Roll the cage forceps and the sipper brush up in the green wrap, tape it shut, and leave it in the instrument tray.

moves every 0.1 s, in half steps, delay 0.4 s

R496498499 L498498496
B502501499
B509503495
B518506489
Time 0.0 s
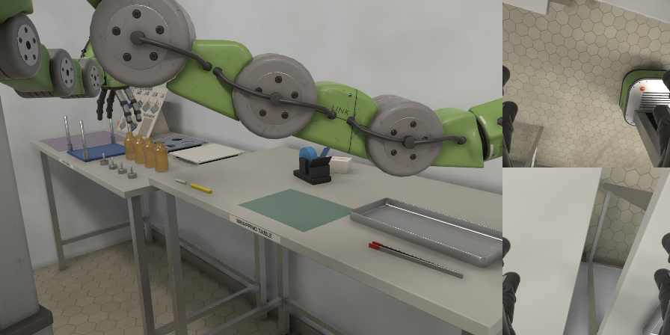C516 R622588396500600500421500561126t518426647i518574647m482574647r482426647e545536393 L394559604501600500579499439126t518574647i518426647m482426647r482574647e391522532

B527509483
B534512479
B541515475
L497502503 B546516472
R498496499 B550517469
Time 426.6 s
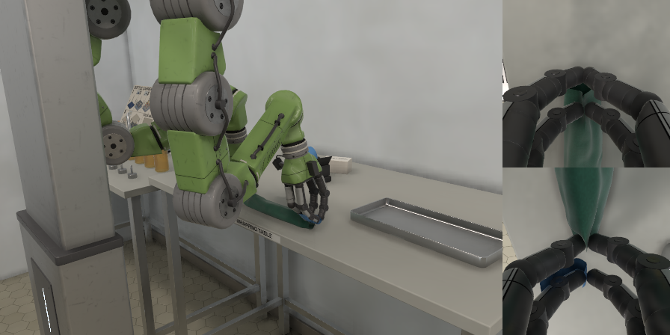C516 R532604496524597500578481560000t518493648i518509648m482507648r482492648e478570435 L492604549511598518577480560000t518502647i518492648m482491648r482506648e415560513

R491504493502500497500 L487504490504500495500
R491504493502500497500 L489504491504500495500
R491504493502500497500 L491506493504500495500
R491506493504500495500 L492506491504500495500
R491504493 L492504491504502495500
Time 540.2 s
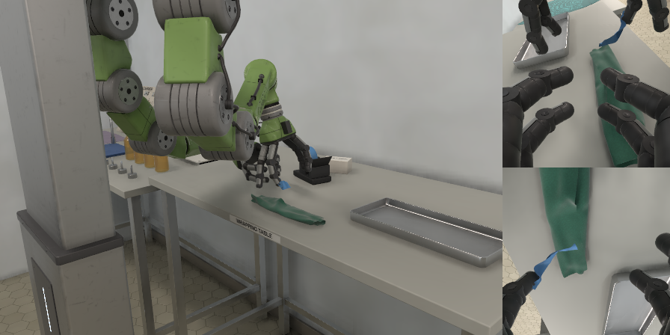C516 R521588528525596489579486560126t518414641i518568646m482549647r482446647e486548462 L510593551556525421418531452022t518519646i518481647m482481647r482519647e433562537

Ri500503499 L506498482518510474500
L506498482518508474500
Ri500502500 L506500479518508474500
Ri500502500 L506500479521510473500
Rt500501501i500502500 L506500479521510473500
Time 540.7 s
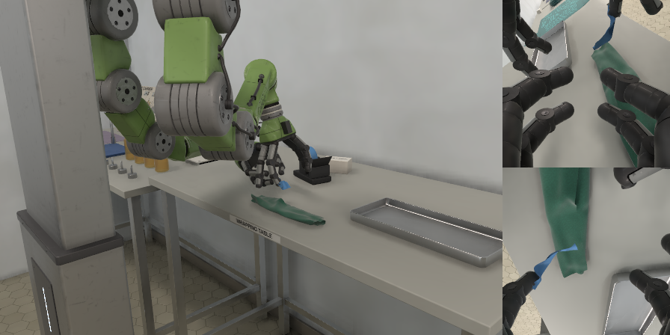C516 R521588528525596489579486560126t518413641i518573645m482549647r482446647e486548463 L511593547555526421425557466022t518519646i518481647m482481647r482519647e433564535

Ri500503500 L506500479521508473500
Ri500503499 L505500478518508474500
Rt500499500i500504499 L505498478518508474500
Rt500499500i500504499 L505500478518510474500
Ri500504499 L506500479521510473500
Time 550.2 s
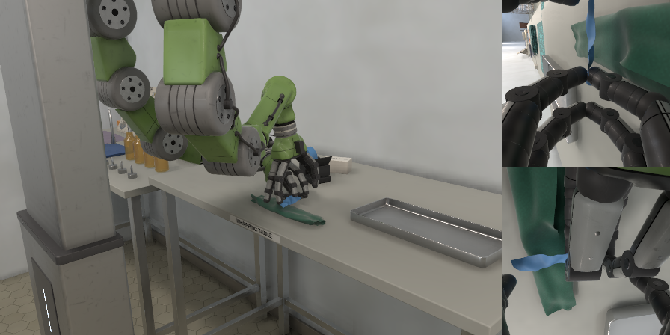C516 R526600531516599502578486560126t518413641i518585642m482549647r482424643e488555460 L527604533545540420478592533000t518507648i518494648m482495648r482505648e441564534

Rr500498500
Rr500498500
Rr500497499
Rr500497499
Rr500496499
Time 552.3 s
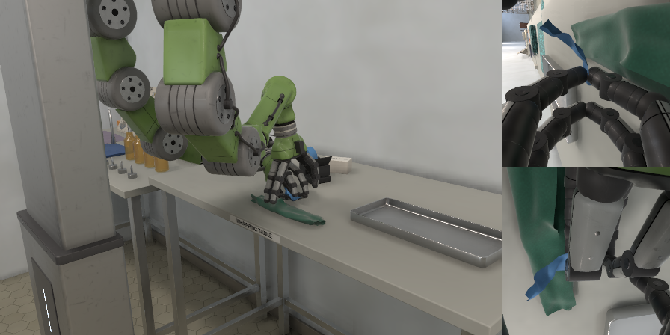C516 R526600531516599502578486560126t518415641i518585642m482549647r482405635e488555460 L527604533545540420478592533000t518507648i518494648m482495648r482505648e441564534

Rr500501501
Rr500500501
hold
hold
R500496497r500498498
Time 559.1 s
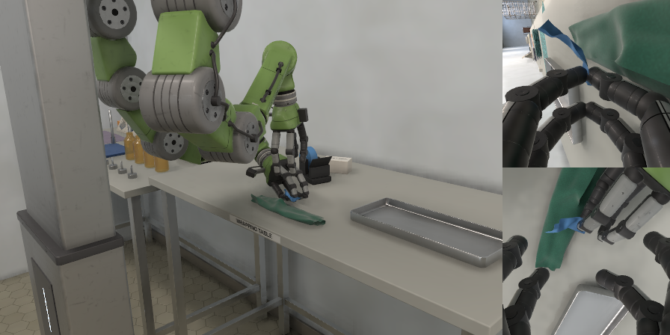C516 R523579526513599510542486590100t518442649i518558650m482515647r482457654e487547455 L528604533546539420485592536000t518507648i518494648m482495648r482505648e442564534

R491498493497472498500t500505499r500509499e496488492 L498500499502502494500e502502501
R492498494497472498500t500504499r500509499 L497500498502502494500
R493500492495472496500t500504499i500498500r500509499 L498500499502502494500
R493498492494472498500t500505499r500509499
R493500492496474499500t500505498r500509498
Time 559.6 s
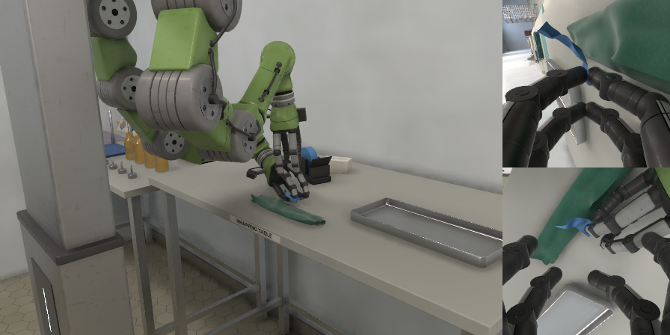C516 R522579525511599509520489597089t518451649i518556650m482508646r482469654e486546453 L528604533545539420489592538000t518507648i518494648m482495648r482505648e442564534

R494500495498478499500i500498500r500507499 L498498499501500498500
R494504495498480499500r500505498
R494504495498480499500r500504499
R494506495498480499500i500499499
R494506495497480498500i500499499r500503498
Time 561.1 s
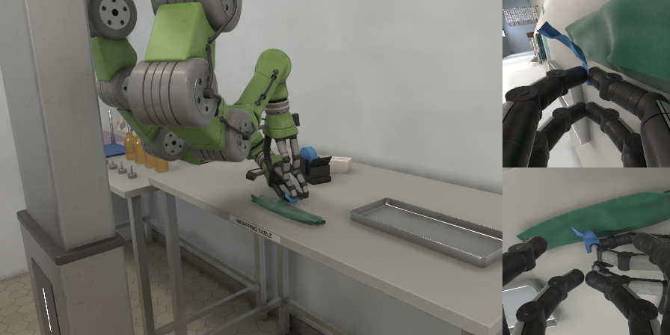C516 R518584521510599508459497591073t518459646i518548649m482506646r482490648e484545448 L528605533546538420493592540000t518507648i518494648m482495648r482505648e441564534

R497516498497480498500i500497499
R497514498498480499500i500497499
R497508498i500497499
R500502497500496500500
Ri500499500
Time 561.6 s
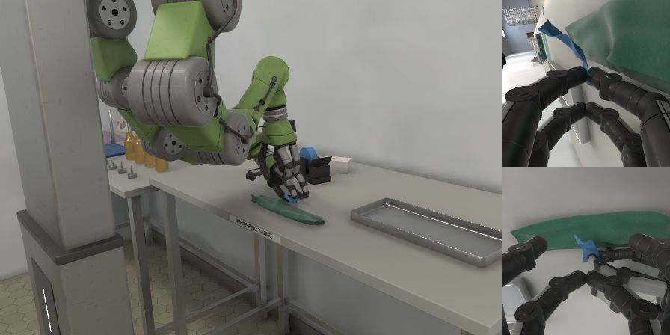C516 R517588521510599508445499583069t518459646i518544647m482507646r482492646e483546447 L528605533546538420493592540000t518507648i518494648m482495648r482505648e441564534

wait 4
R496500499
hold
hold
hold
R501500498
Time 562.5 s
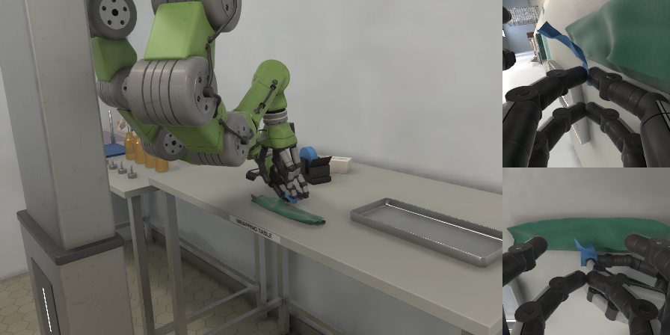C516 R517590520510599508439500579065t518459646i518541647m482507646r482493646e483546446 L528605533546538420493592540000t518507648i518494648m482495648r482505648e441564534

R501506498
R500510497
R500510497
R500510497
R500510497
R498512496
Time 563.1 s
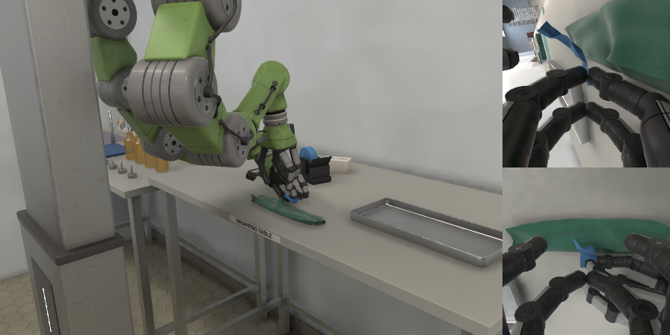C516 R516591521510599508439500579065t518459646i518541647m482507646r482493646e483547446 L528605533546538420493592540000t518507648i518494648m482495648r482505648e441564534

R500510497
R500512497
R498512499
R497512498
R498510499500500500500
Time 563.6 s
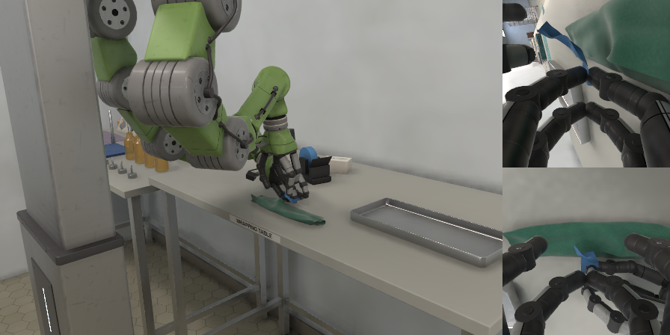C516 R517594520510599508439500579065t518459646i518541647m482507646r482493646e483548446 L528605533546538420493592540000t518507648i518494648m482495648r482505648e441564534

R500510497
R500510497
R500510497
R501510498e500496500 Le502502501
R501512498
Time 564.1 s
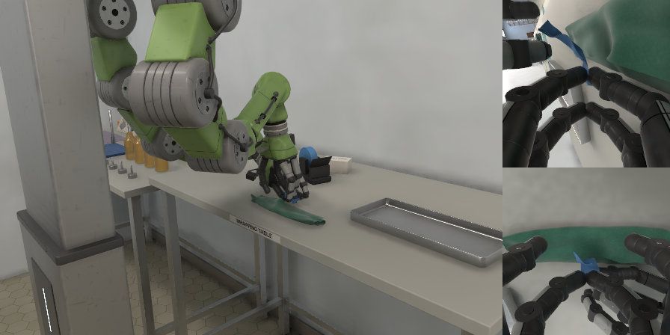C516 R517597520510599507439500579065t518459646i518541647m482507646r482493646e483549445 L528605533546538420493592540000t518507648i518494648m482495648r482505648e441564534

R500512497
R497512498
R497512498
R498512499
R498510499
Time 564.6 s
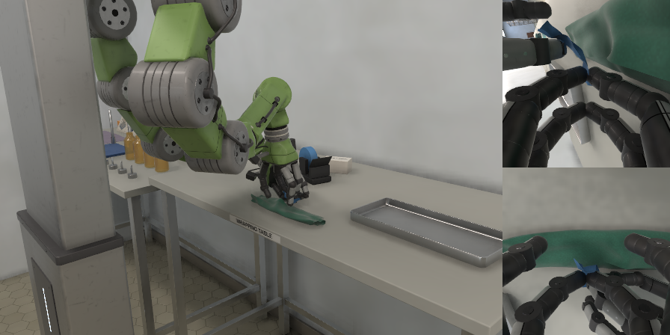C516 R517601520510599507439500579065t518459646i518541647m482507646r482493646e483550445 L528605533546538420493592540000t518507648i518494648m482495648r482505648e441565534

R498510499
R498510499
R500510500
R501508498
R500508497
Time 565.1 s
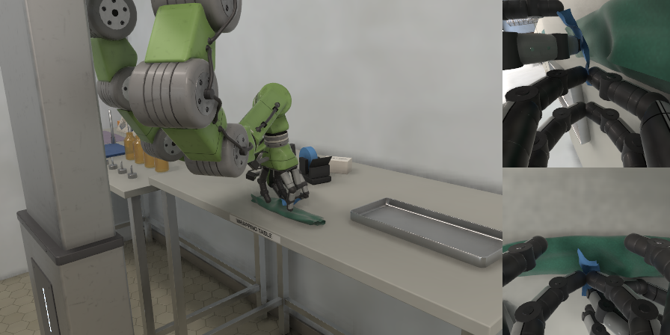C516 R517603520510599507439500579065t518459646i518541647m482507646r482493646e482551444 L528605533546538420493592540000t518507648i518494648m482495648r482505648e441565534

R498506499
R498506499
R498506499
R498508499
R498506499
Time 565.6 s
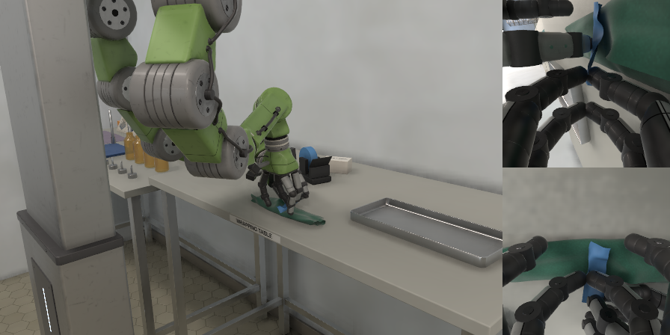C516 R517606520510599507439500579065t518459646i518541647m482507646r482493646e482552444 L528605533546538420493592540000t518507648i518493648m482495648r482505648e441565534

R498506496
R498506496
R497508498
R498506499
R498506499
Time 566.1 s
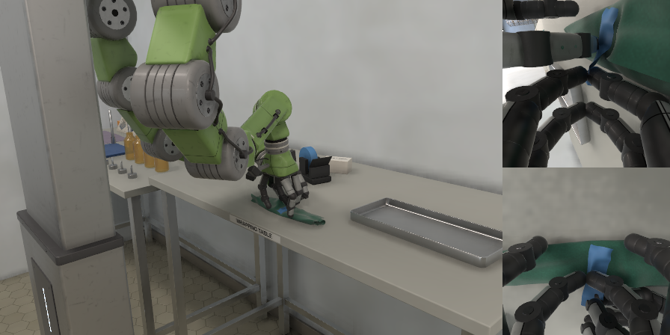C516 R517607520510599508439500579065t518459646i518541647m482506646r482493646e482552444 L528605533546538420493592540000t518507648i518494648m482495648r482505648e441565534

R498504499
hold
R498504496
Rr500501500
R500504497
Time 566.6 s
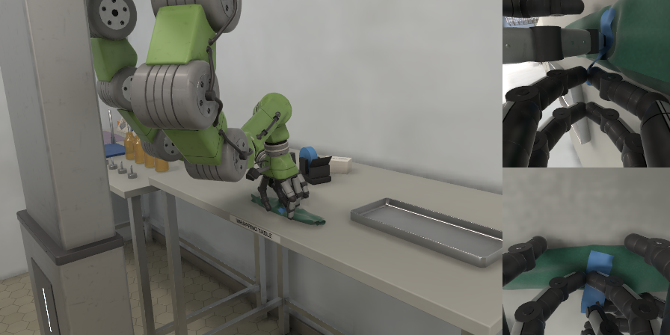C516 R517609520510599507439500579065t518459646i518541647m482507646r482493646e482553444 L528605533546538420493592540000t518507648i518494648m482495648r482505648e441565534

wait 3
Lt500485493i500521489m500521489r500479489
Lt500494496i500510494m500509494r500491494
Lt500503498i500498498m500496498r500504498
Lt500505499i500494499m500493499r500507499
Lt500506500i500492500
Li500494500
Lt500501500i500498500m500498500r500502500
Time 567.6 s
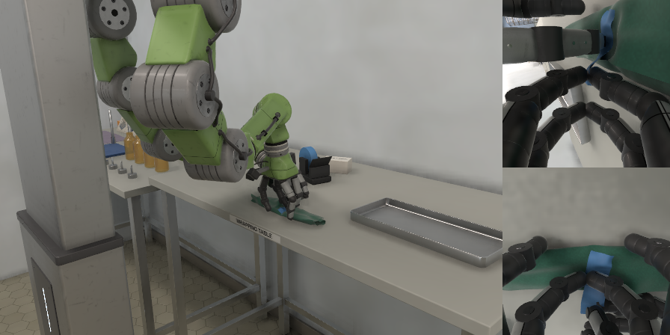C516 R517609520510599508439500579065t518459646i518541647m482506646r482493646e482553444 L528605533546538420493592540000t518507648i518493648m482495648r482505648e441564534

hold
hold
hold
hold
hold
L501498498
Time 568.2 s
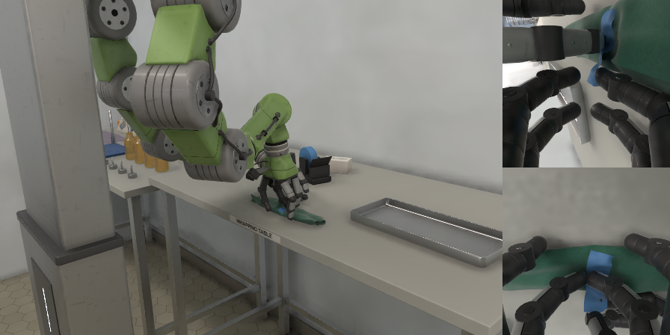C516 R517609520510599508439500579065t518459646i518541647m482506646r482493646e482553444 L528605533546538420493592540010t518513647i518487646m482488647r482512647e442564534

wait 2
L500498500
L502498501
L503498502
L503498502
L503498502t500499500
L503500502
L505500504
L505500504
L506498505
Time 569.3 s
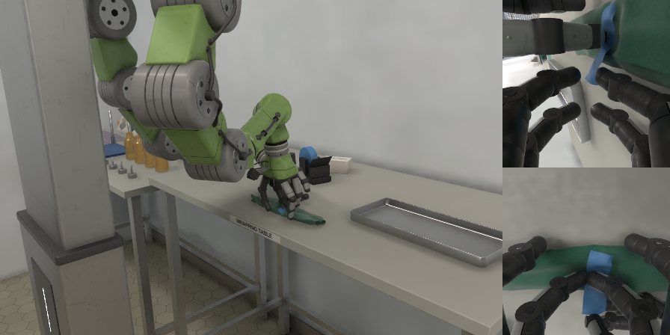C516 R517609520510599508439500579065t518459646i518541647m482506646r482493646e482553444 L529604533546538420493592540010t518513647i518487646m482488647r482512647e442564535

L506500505
L506500505t500499499
L503500505
L505500507
hold
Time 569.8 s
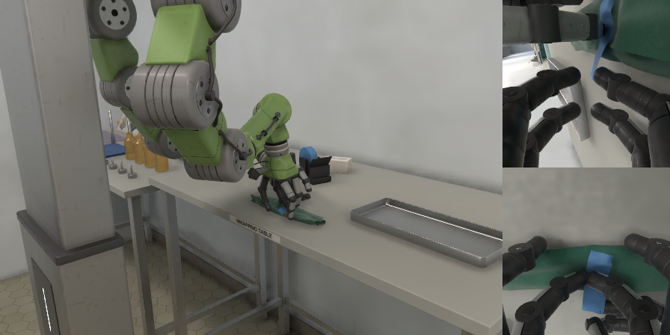C516 R517609520510599508439500579065t518459646i518541647m482506646r482493646e482553444 L530605534546538420493592540010t519513647i518487646m482488647r482512647e444563536

hold
Lt500501501
hold
hold
L502498501
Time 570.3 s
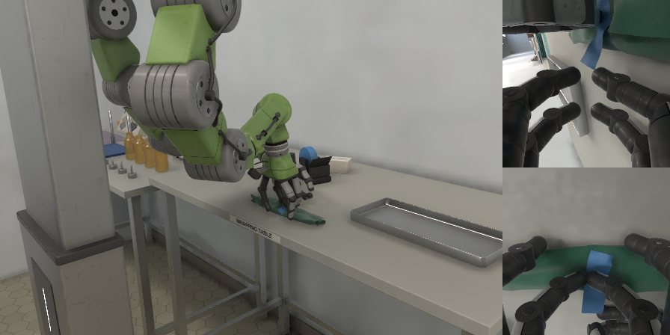C516 R517609520510599508439500579065t518459646i518541647m482506646r482493646e482553444 L531605536546538420493592540009t519512646i518487646m482488647r482512647e446562538

L506500502
L509500505
L508498506
L505498507
L505498507
L505496507
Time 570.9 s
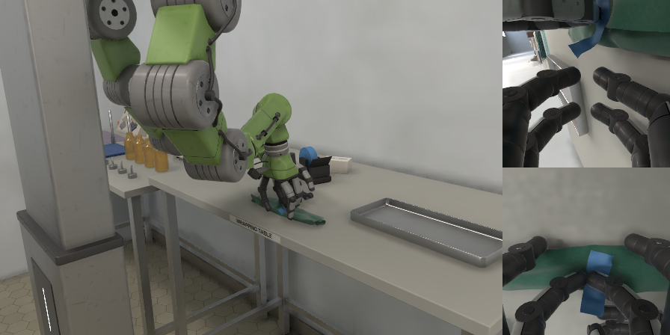C516 R517609520510599508439500579065t518459646i518541647m482506646r482493646e482553444 L532605537546538420493592540010t519513647i518487646m482488647r482512647e446562538

L505496507
L501496506498498506500
L498494509493494515500
L496492515490490520500
L492492519488488521500
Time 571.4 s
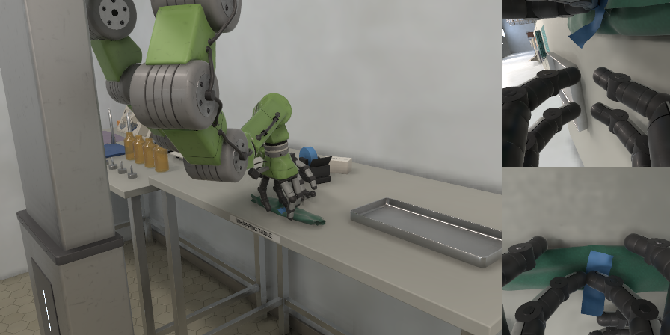C516 R517609520510599508439500579065t518459646i518541647m482506646r482493646e482553444 L534604539546538420493592540010t519513647i518487646m482488647r482512647e449560540

L490490523488490521500
L487488523490490523500
L487486523490490523500
L487490520488490521500
L486492517486490524500
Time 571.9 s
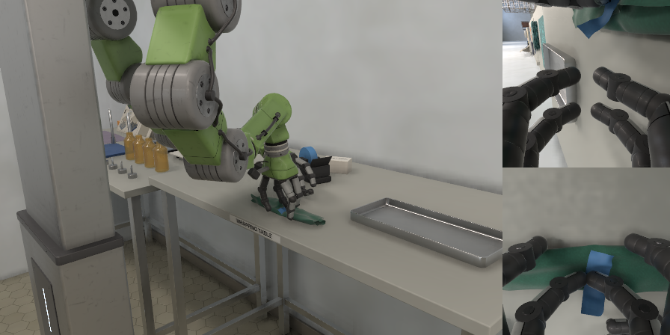C516 R517609520510599508439500579065t518459646i518541647m482506646r482493646e482553444 L533603542546539420477592532010t519513647i518487646m482488647r482512647e449560542

L485492516486488527500
L486490514485488529500
L486492512485488529500
L487492513484488530500
L484494513485486532500
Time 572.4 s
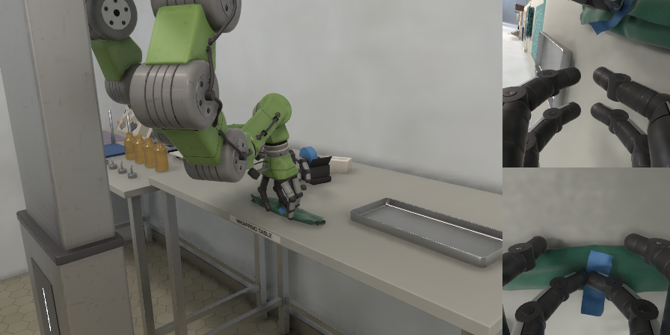C516 R517609520510599508439500579065t518459646i518541647m482506646r482493646e482553444 L530601548545540420456588519010t519513647i518487646m482488647r482512647e448558544

L484494513486488530500
L483496509485488529500
L483494509485488529500
L481496511484486530500
L481496511484486530500
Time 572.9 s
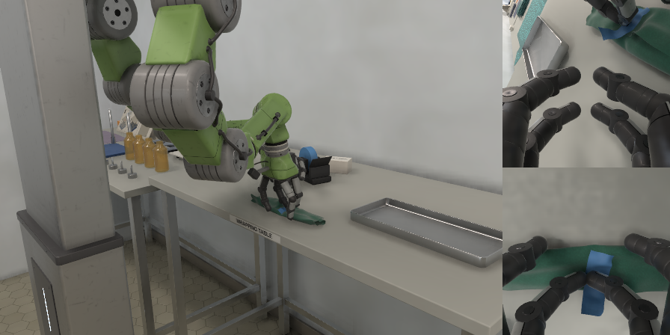C516 R517609520510599508439500579065t518459646i518541647m482506646r482493646e482553444 L526599552544541420433574501010t519513647i518487646m482488647r482512647e448557546

L481496511484488530500
L481494508485488529500
L481494508485488529500
L481496505484488530500
L481496505484488530500
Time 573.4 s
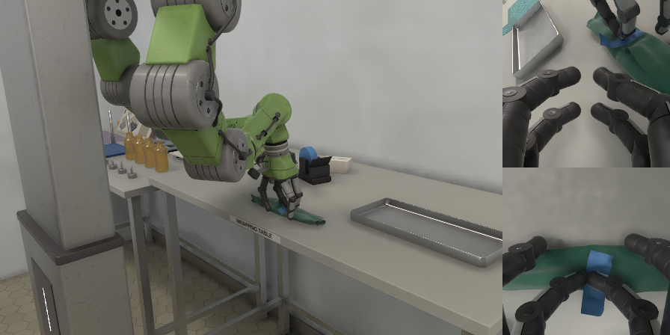C516 R517609520510599508439500579065t518459646i518541647m482506646r482493646e482553444 L521598555542541419415550482010t519513647i518487646m482488647r482512647e446555548

L479496504486488530500
L478496503485486529500
L476498501484486530500e490500500
L476498501484488530500
L483496502490492523500
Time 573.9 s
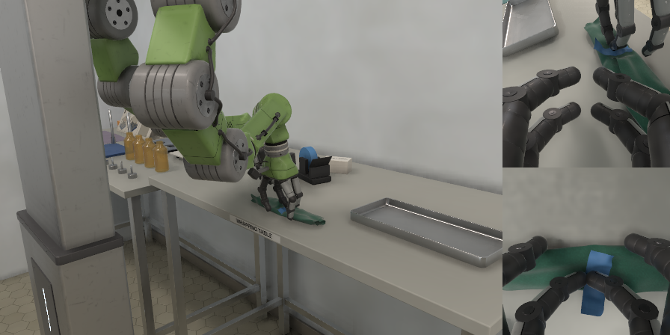C516 R517609520510599508439500579065t518459646i518541647m482506646r482493646e482553444 L516597557540541418409526468010t519513647i518487646m482488647r482512647e445554549

L492498501494496511500
hold
hold
hold
hold
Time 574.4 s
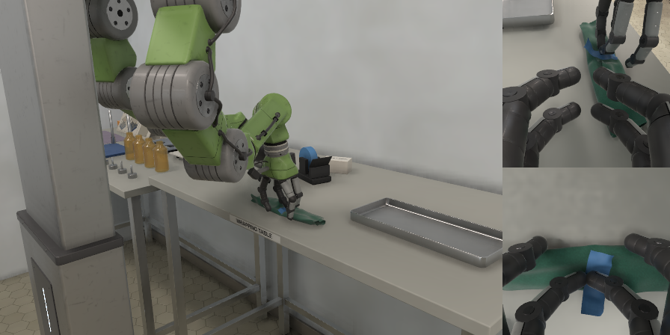C516 R517609520510599508439500579065t518459646i518541647m482506646r482493646e482553444 L511596558539541418410500457010t519513647i518487646m482488647r482512647e443553549

R498502499498500503500 L500498497
R500498500495500506500
R500494500495500506500
R500492500495500506500
R500492500494500508500
R500490500494500508500
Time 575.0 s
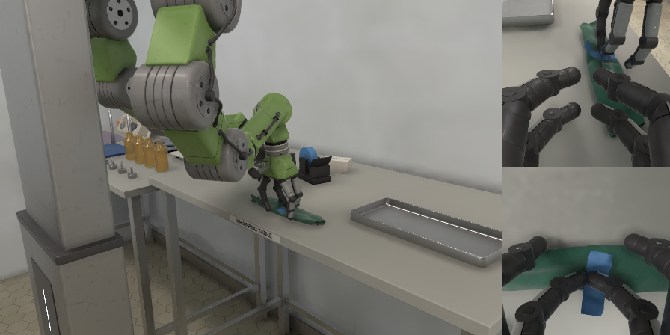C516 R517609520509599507439500579065t518459646i518541647m482506645r482493646e482553444 L511596558539540417410499457010t519513647i518487646m482488647r482512647e443553549

R502492501494500508500
R500494503493500509500
R502496504491500511500
R503496505491500511500
R504496508491500511500
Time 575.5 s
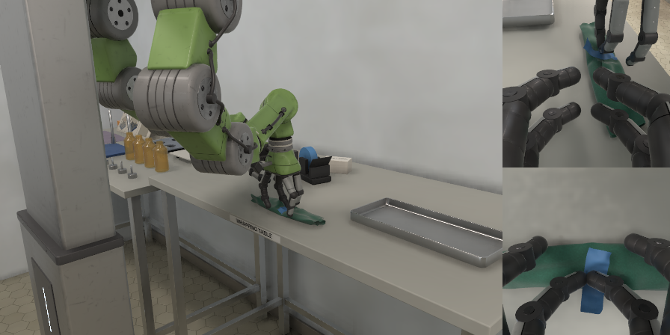C516 R517607521503600502439500579065t518459646i518541647m482507646r482493646e484551448 L511596558539540417410499457010t519513647i518487646m482488647r482512647e443553549

R504494508491500511500
R505494507490500513500
R503496505493500512500
R503498502495500509500
R500500500496500505500
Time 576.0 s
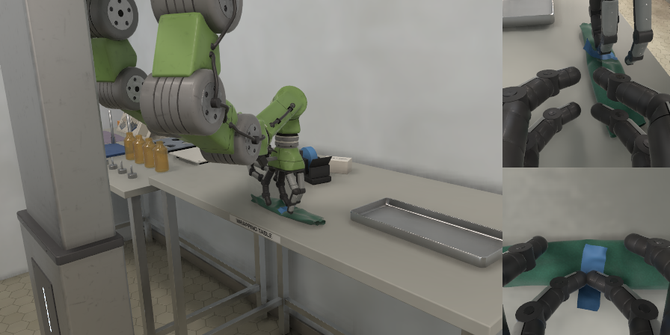C516 R517606522493600494439500579065t518459646i518541647m482507646r482493646e488548455 L511596558539540417410499457010t519513647i518487646m482488647r482512647e443553549

hold
R500502497
R500504497
hold
R498502499
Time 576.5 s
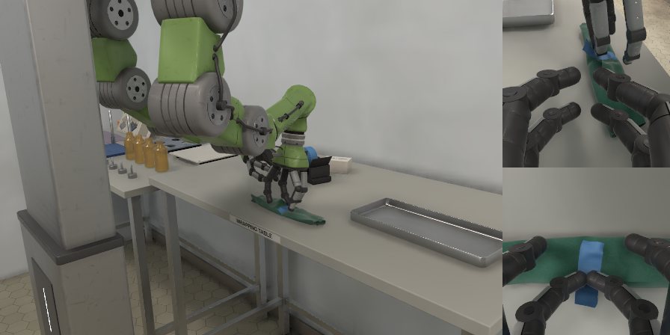C516 R518606524485598489439500579065t518459646i518541647m482507646r482493646e492546462 L511596558539540417410499457010t519513647i518487646m482488647r482512647e443553548

R501504498499500502500
R500504497
R500504497
R500506497
R500510497
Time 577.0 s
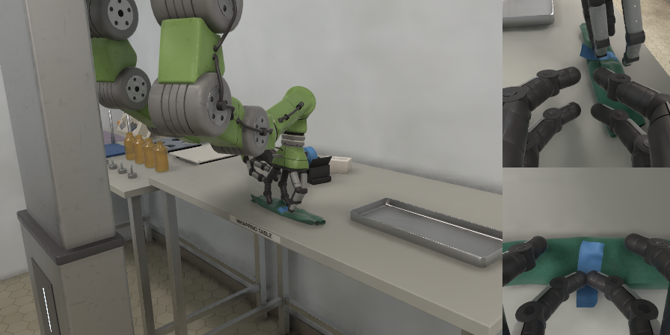C516 R518607523486598488439500579065t518459646i518541647m482507646r482493646e492546462 L511596558539540417410500457010t519513647i518487646m482488647r482512647e443553548

hold
R500500497m500499500
Rr500502500
hold
R500500497r500501500
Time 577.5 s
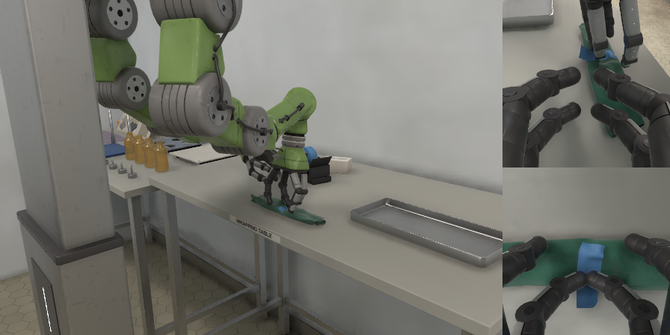C516 R518607524485598488439500579065t518459646i518541647m482506645r482493645e493546462 L511596558539540417410500457010t519513647i518487646m482488647r482512647e443553548

Rr500501499
hold
Rm500499500
R500496497
R500492497499502502500r500500501
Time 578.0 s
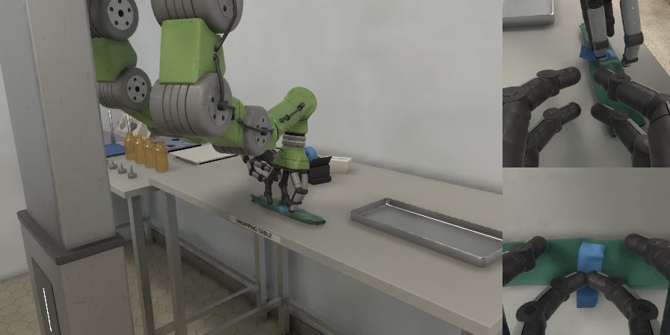C516 R518607524485598488439500579065t518459646i518541647m482506646r482494646e493546463 L511596558539540417410499457010t519513647i518487646m482488647r482512647e443553549

R501490498r500500501
R503492500500500503500m500500499
R503496500499500504500r500501499
R504498501496500505500
R505498504496500505500
R508498506496500505500
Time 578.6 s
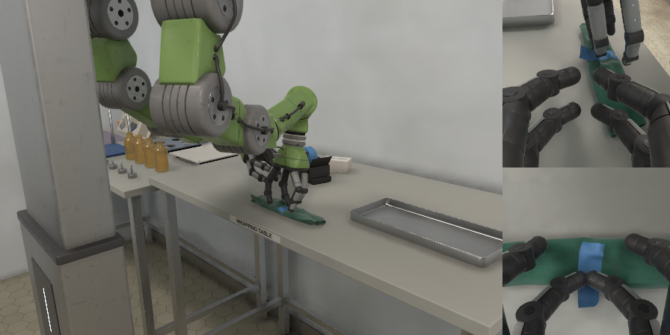C516 R518606524484598488440500580065t518459646i518541647m482506646r482493646e493545463 L511596558539540417410499457010t519513647i518487646m482488647r482512647e443553548

R508498503496500505500
R504498501496500505500
R503498500498500503500
hold
hold
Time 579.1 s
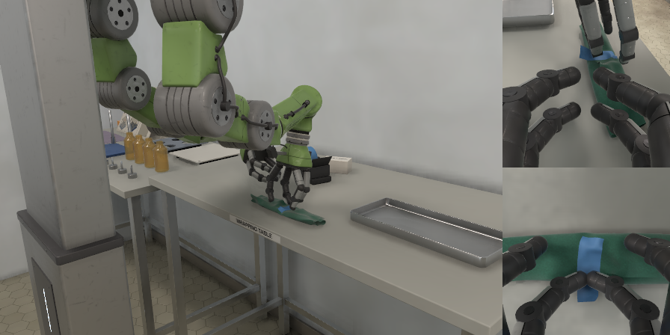C516 R520606525480597485439500580065t518459646i518541647m482507645r482494645e495544466 L511596558539540417410499457010t519513647i518487646m482488647r482512647e443553548

R498502499
R498502499
R500502497
R500502497
R500504497499500502500
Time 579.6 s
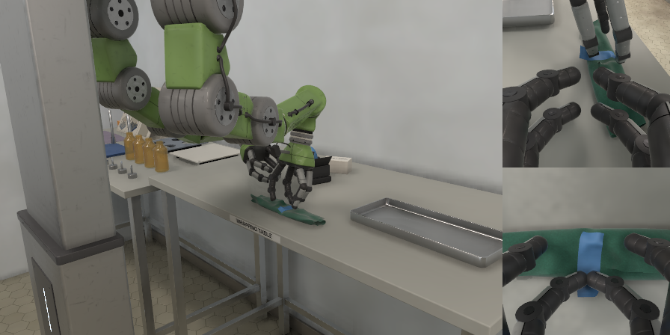C516 R520605525478596483439500580065t518459646i518541647m482507645r482494645e497542468 L511596558539540417410499457010t519513647i518487646m482488647r482512647e443553548

R500504497
R500504497
R500504497
R500506497m500499501
R500508497r500499501
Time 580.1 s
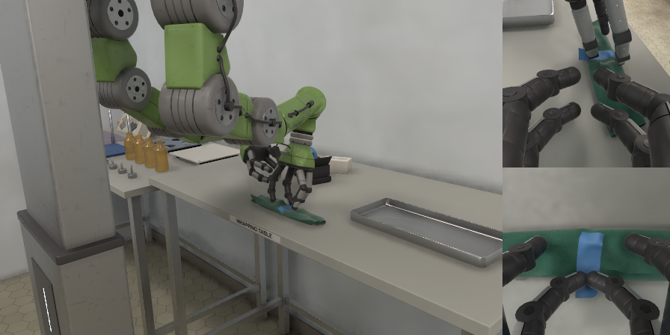C516 R520607525477596482439500580065t518459646i518541647m482507645r482494645e497543469 L511596558539540417410500457010t519513647i518487646m482488647r482512647e443553548

R500510497m500497500
R500500497500500500500m500498501r500500501
R498500496499500502500m500499501r500501501
R498500496m500501500
Rr500501499
